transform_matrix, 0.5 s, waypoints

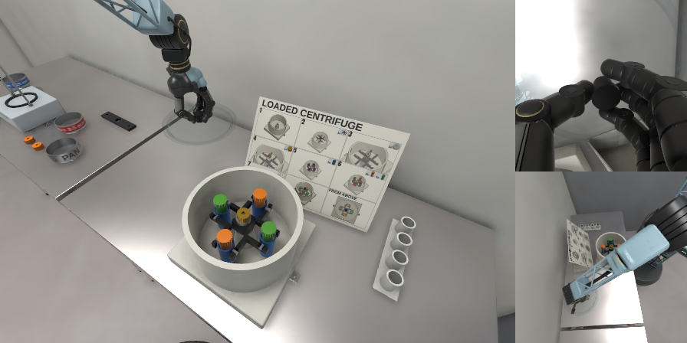R 860 -202 149, 6 -10 -99, 50 -86 11, 21, tips 0 -19 175, 30 8 175, 0 25 180, -30 8 175. Camera 111 -277 640, 66 -13 -74, -18 -98 1
matrix: 0.862 0.504 0.061 0.860 0.507 -0.857 -0.096 -0.202 0.004 0.113 -0.994 0.149; gripper: 0.021; thumb: 0.000 -0.019 0.175; index: 0.030 0.008 0.175; middle: 0.000 0.025 0.180; ring: -0.030 0.008 0.175

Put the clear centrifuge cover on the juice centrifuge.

matrix: 0.862 0.504 0.060 0.741 0.507 -0.855 -0.105 -0.226 -0.002 0.121 -0.993 0.241; gripper: 0.006; thumb: 0.000 -0.011 0.172; index: 0.030 0.009 0.176; middle: 0.000 0.008 0.174; ring: -0.030 0.009 0.176
